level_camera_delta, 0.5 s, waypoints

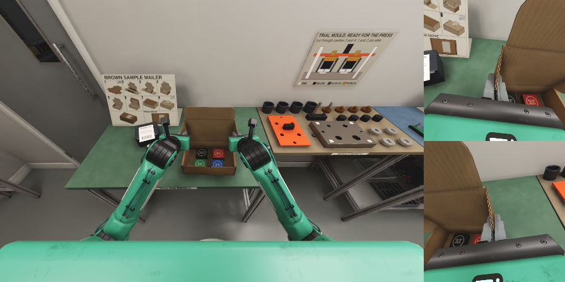R 106 450 442, -13 45 88, 99 0 15, 3. L -126 450 448, 15 45 88, 99 0 -17, 3. Base. Head 0 48. Camera 614, 0 74 67, 100 0 0

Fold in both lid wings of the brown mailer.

R498510487520524503501 L502509486519476496501 B500500500
